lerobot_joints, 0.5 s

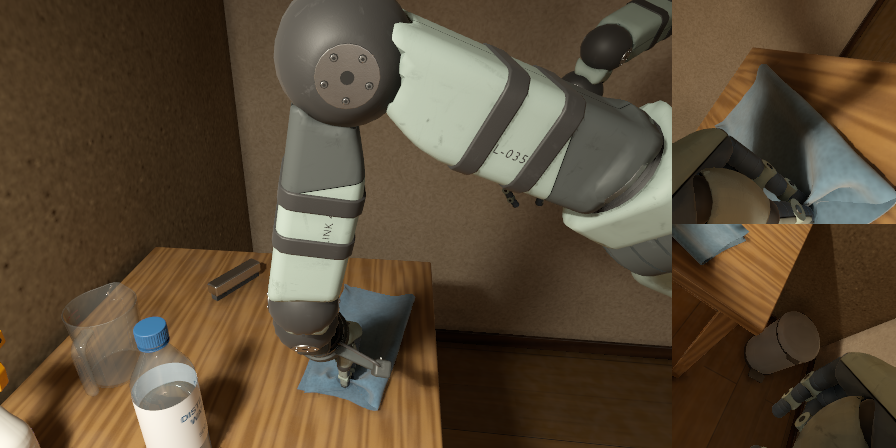R joints 126 33 66 133 61 2 -16, 380 -97 147, -24 -12 -97, 87 41 -26, 16, tips 12 19 104, 12 59 105, 5 37 63, -8 34 55. L joints 140 48 -30 118 -27 -14 -103, 348 343 14, 0 -2 -100, -58 81 -2, 0, tips 12 -33 106, 14 -44 106, 5 -38 53, -9 -36 47. Torso joints 657. Camera -45 641 504, 72 -52 -45, -60 -80 -2
{"right_j1.pos": 125.7, "right_j2.pos": 32.6, "right_j3.pos": 65.9, "right_j4.pos": 133.2, "right_j5.pos": 61.0, "right_j6.pos": 2.0, "right_j7.pos": -16.3, "right_grip.pos": 20, "right_thumb_x.pos": 12.3, "right_thumb_y.pos": 19.1, "right_thumb_z.pos": 104.0, "right_index_x.pos": 12.4, "right_index_y.pos": 58.9, "right_index_z.pos": 105.2, "right_middle_x.pos": 5.4, "right_middle_y.pos": 36.6, "right_middle_z.pos": 62.7, "right_ring_x.pos": -8.4, "right_ring_y.pos": 33.6, "right_ring_z.pos": 55.4, "left_j1.pos": 139.6, "left_j2.pos": 48.2, "left_j3.pos": -30.3, "left_j4.pos": 118.0, "left_j5.pos": -27.4, "left_j6.pos": -14.4, "left_j7.pos": -103.3, "left_grip.pos": 0, "left_thumb_x.pos": 11.6, "left_thumb_y.pos": -32.7, "left_thumb_z.pos": 105.8, "left_index_x.pos": 14.2, "left_index_y.pos": -43.5, "left_index_z.pos": 105.6, "left_middle_x.pos": 5.1, "left_middle_y.pos": -37.6, "left_middle_z.pos": 52.9, "left_ring_x.pos": -8.6, "left_ring_y.pos": -36.0, "left_ring_z.pos": 46.9, "t1.pos": 656.8}

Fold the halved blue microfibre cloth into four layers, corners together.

{"right_j1.pos": 125.7, "right_j2.pos": 32.7, "right_j3.pos": 65.9, "right_j4.pos": 133.2, "right_j5.pos": 60.9, "right_j6.pos": 1.9, "right_j7.pos": -16.3, "right_grip.pos": 19, "right_thumb_x.pos": 12.4, "right_thumb_y.pos": 19.0, "right_thumb_z.pos": 104.0, "right_index_x.pos": 12.2, "right_index_y.pos": 59.0, "right_index_z.pos": 105.1, "right_middle_x.pos": 5.4, "right_middle_y.pos": 36.5, "right_middle_z.pos": 62.2, "right_ring_x.pos": -8.4, "right_ring_y.pos": 33.7, "right_ring_z.pos": 55.2, "left_j1.pos": 140.8, "left_j2.pos": 48.6, "left_j3.pos": -32.7, "left_j4.pos": 117.8, "left_j5.pos": -28.2, "left_j6.pos": -15.5, "left_j7.pos": -104.2, "left_grip.pos": 38, "left_thumb_x.pos": 13.2, "left_thumb_y.pos": -8.7, "left_thumb_z.pos": 102.9, "left_index_x.pos": 12.7, "left_index_y.pos": -70.4, "left_index_z.pos": 104.1, "left_middle_x.pos": 5.2, "left_middle_y.pos": -36.0, "left_middle_z.pos": 61.0, "left_ring_x.pos": -8.5, "left_ring_y.pos": -33.6, "left_ring_z.pos": 55.3, "t1.pos": 656.8}
